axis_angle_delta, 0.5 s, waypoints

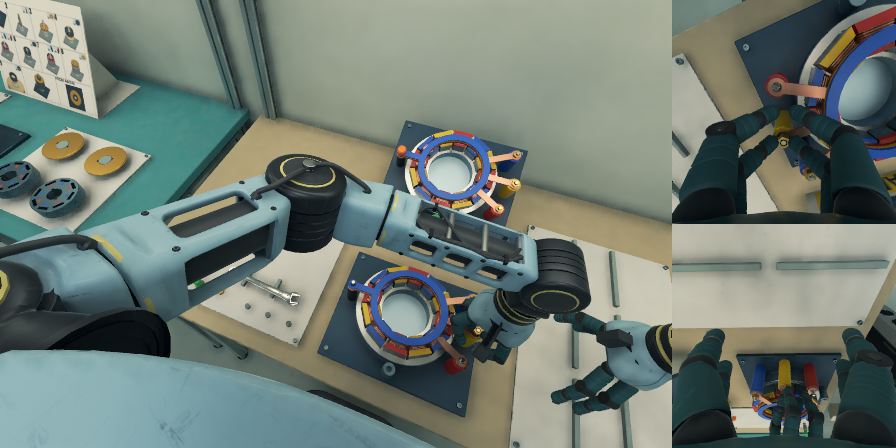R 351 -291 987, 0 26 -97, -100 1 0, 112, tips 19 -66 132, 19 66 131, -19 66 131, -19 -66 131. L 335 -145 971, -9 3 -100, 37 93 0, 8, tips 19 13 131, 19 -12 131, -19 -13 131, -19 13 131. Base. Camera 119 24 1531, 51 21 -83, 38 -93 0

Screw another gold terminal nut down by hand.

right thumb: 0.0 0.0 0.0; index: 0.0 0.0 0.0; middle: 0.0 0.0 0.0; ring: 0.0 -0.1 0.0
left position: 0.5 0.6 0.0; rotation: -0.01 -0.02 -1.00 26.2; gripper: 0.9; thumb: 0.0 0.1 0.0; index: 0.0 0.0 -0.1; middle: 0.0 0.6 -0.2; ring: 0.0 -0.6 -0.2
base: 0.0 0.0 0.1
